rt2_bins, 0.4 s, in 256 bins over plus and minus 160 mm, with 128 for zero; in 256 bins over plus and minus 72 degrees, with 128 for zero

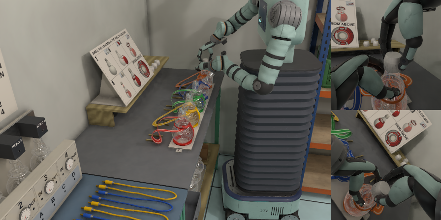R 345 -128 972, 0 0 -100, 100 2 0, 28, tips 12 18 104, 20 59 105, 5 58 105. L 348 -122 919, -6 -76 -64, -99 15 -8, 42, tips 14 -10 104, 20 -59 105, 5 -68 105. Base. Camera 397 1649 1596, 9 -88 -47, -100 -8 -5

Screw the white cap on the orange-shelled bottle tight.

0 128 127 128 128 128 129 153 125 111 132 129 137 130 128 137 130 128 128 128 128 128 128 169 128 128 128 128 128 128 128 128 128 128 128 128
